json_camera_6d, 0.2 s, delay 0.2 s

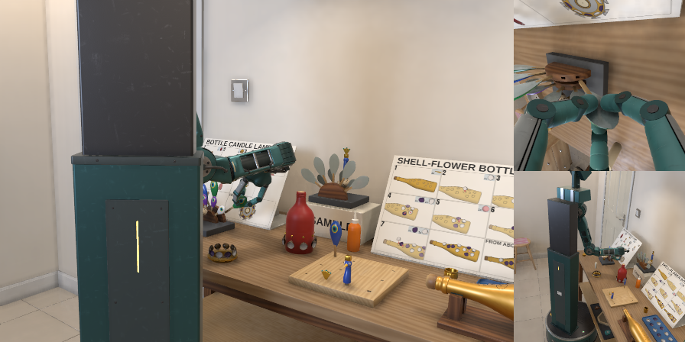R -49 95 1425, -45 78 44, 25 58 -78, 7, tips 0 -11 150, 9 5 150, -12 7 152. Base. Camera 424, 2 -99 -16
{"arm": {"position": [-0.049, 0.095, 1.425], "rotation": [0.860, 0.236, 0.453, 0.249, 0.580, -0.776], "gripper": 0.007, "thumb": [0.000, -0.011, 0.150], "index": [0.009, 0.005, 0.150], "middle": [-0.012, 0.007, 0.152]}, "base": [0.000, 0.000, 0.000]}

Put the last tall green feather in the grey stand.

{"arm": {"position": [-0.050, 0.096, 1.426], "rotation": [0.860, 0.234, 0.453, 0.249, 0.582, -0.774], "gripper": 0.000, "thumb": [-0.002, -0.005, 0.146], "index": [-0.003, 0.007, 0.145], "middle": [0.011, -0.008, 0.135]}, "base": [0.000, 0.000, 0.000]}
